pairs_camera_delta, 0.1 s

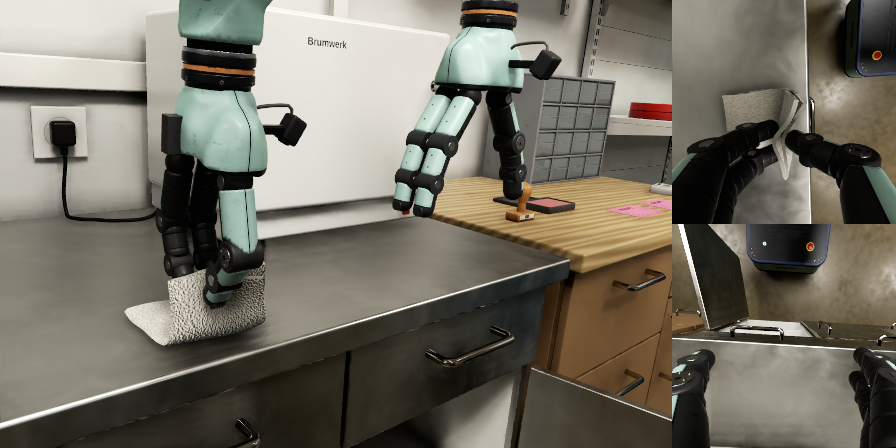R 153 -40 656, -6 97 24, -77 11 -62, 152, tips 0 -92 177, 15 90 178, -15 90 178. L -116 53 522, -11 95 30, 62 30 -72, 4, tips 0 13 174, 15 -15 176, -15 -13 176. Camera 247, 6 -97 -24

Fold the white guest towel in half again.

R: position x=+0 y=+0 z=+0 rotation rx=-0.1 ry=+0.0 rz=-0.1 | L: position x=-9 y=-3 z=+11 rotation rx=-7.0 ry=+1.0 rz=-5.6 grip=-4 thumb thumb_x=+0 thumb_y=-5 thumb_z=-2 index index_x=+0 index_y=+5 index_z=-1 middle middle_x=+0 middle_y=+4 middle_z=-1
